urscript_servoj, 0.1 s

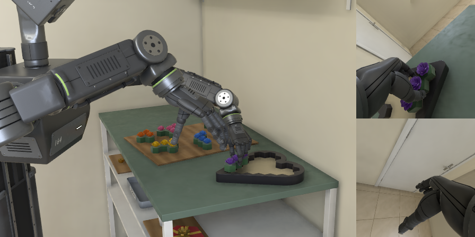R joints 113 57 -92 112 -102 81 -124, 524 -218 308, 0 0 -100, 100 0 0, 81, tips 13 -10 103, 18 89 104, 3 89 105, -11 90 102, -24 88 86. L joints 81 67 -98 86 117 -46 -52, 530 326 54, 0 0 -100, -55 84 0, 18, tips 13 -18 105, 12 -60 105, 5 -38 53, -9 -36 47, -18 -35 43. Torso joints 683. Base. Camera 699 -1039 603, -24 93 -28, 97 24 -4
servoj([1.9768, 0.9982, -1.5974, 1.9547, -1.7791, 1.4088, -2.1671]) # right
rq_move(0) # right
set_thumb([0.013, -0.010, 0.103]) # right
set_index([0.018, 0.089, 0.104]) # right
set_middle([0.003, 0.089, 0.105]) # right
set_ring([-0.011, 0.090, 0.102]) # right
set_little([-0.024, 0.088, 0.086]) # right
servoj([1.4193, 1.1704, -1.7180, 1.5076, 2.0484, -0.8110, -0.9150]) # left
rq_move(197) # left
set_thumb([0.013, -0.018, 0.105]) # left
set_index([0.012, -0.060, 0.105]) # left
set_middle([0.005, -0.038, 0.053]) # left
set_ring([-0.009, -0.036, 0.047]) # left
set_little([-0.018, -0.035, 0.043]) # left
set_torso([0.683])
set_base([0.000, 0.000, 0.0000])

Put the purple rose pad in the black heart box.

servoj([1.9775, 0.9978, -1.5970, 1.9540, -1.7783, 1.4095, -2.1676]) # right
servoj([1.4162, 1.1683, -1.7229, 1.5029, 2.0535, -0.8052, -0.9227]) # left
rq_move(244) # left
set_thumb([0.014, -0.032, 0.101]) # left
set_index([0.014, -0.045, 0.101]) # left
set_base([0.000, 0.000, -0.0005])
